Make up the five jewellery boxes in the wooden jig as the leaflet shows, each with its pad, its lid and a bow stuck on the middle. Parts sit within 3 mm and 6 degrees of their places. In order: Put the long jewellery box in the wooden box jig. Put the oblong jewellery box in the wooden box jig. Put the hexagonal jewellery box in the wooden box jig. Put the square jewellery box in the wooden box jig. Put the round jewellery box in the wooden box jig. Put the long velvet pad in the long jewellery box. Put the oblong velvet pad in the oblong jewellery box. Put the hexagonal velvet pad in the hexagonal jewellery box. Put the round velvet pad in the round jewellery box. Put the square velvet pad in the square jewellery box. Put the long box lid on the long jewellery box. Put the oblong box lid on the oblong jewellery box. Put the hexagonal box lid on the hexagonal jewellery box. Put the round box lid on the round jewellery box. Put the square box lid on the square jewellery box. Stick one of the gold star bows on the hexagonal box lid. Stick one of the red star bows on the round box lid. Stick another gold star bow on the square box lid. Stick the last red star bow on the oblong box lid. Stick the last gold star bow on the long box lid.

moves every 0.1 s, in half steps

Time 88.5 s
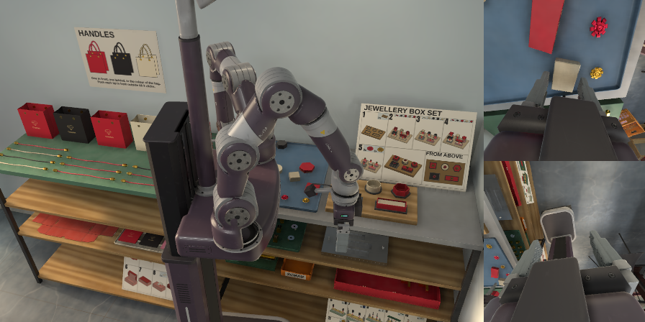C535 R552722471500600500484500401094e511609467 L473774621500600500439500421057e473647619

hold
L499500496
L499504496
L499510496
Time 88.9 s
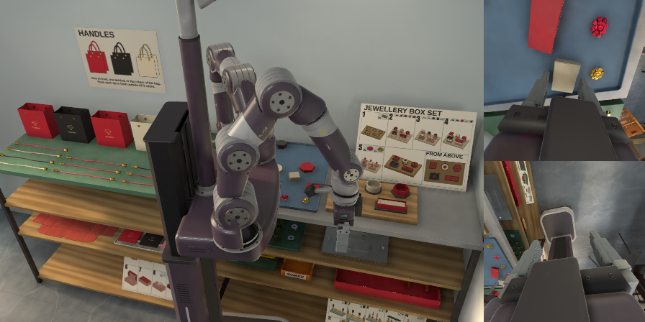C535 R552722471500600500484500401094e511609467 L472775620500600500439500421057e473647619

L501512496500502500500
L501510497
L500506500
L499504498
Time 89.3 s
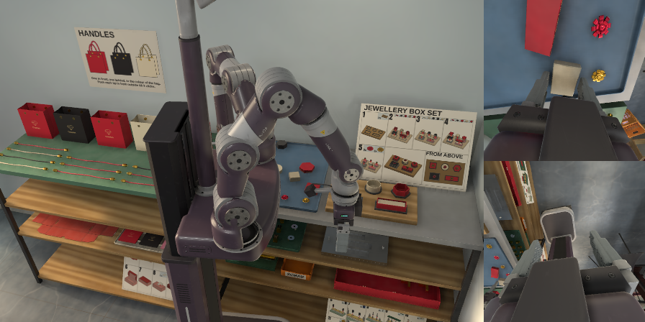C535 R552722471500600500484500401094e511609467 L472777620500600500438500421057e472650620

hold
L501498497
hold
L501498497500500500497
hold
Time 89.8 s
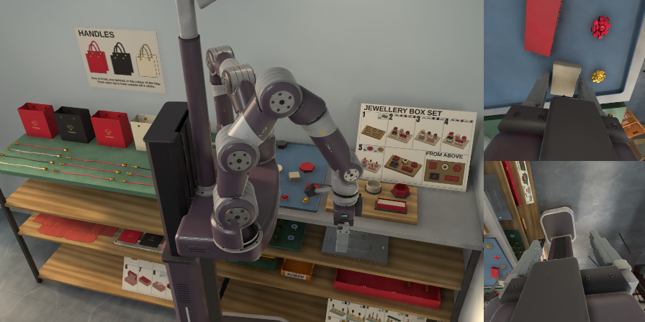C535 R552722471500600500484500401094e511609467 L473777620500600500438500421054e472650621

L499498498500500500497
hold
L499498498501500502497
hold
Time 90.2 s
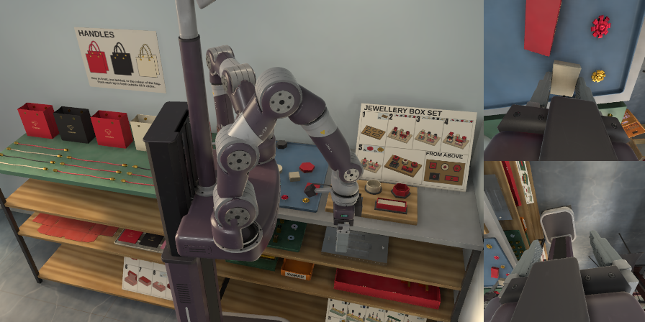C535 R552722471500600500484500401094e511609467 L472777620500600500438500421048e472650621

L502498499500500500497
hold
L499498498502500499497
hold
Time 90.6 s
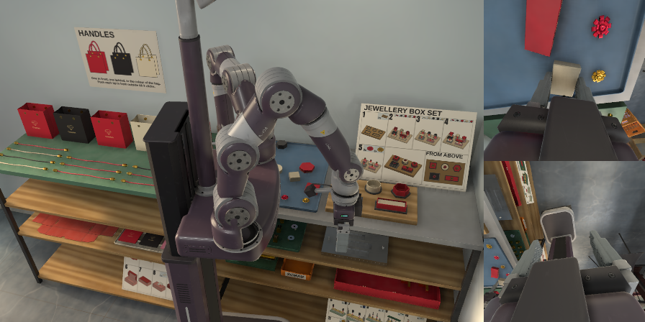C535 R552722471500600500484500401094e511609467 L472777620500600500438500421047e472650620

L501498497500500500500
hold
hold
L499492498
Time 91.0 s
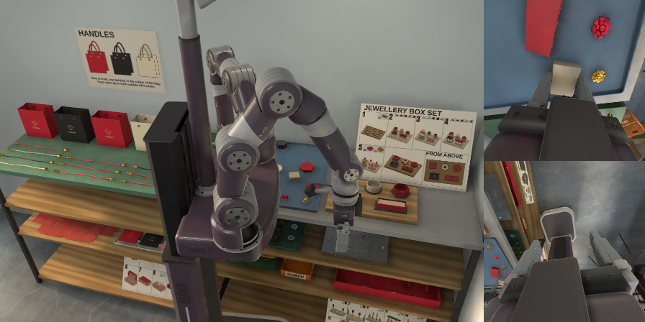C535 R552722471500600500484500401094e511609467 L473777620500600500438500421047e473650620

L499482498
L499468498
L501456496
L506438494
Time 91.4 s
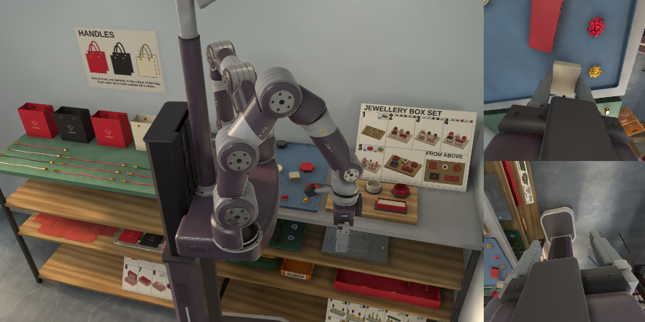C535 R552722471500600500484500401094e511609467 L472771620500600500438500421047e473644618

L517428488500498500500e524430469
Re498502501 L547444476500496500500e541446483
L575470465499494498500
L588490459497492499500
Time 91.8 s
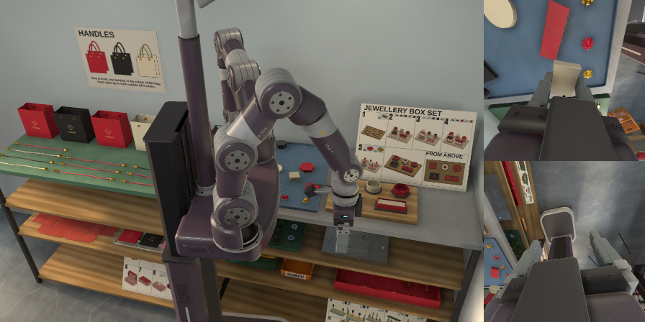C535 R552723471500600500484500401094e511610467 L480760617500600501440500420047e483632613

L591500458498492501500
L591502458500492500500
L588500459501492497500
L585500458499492496500
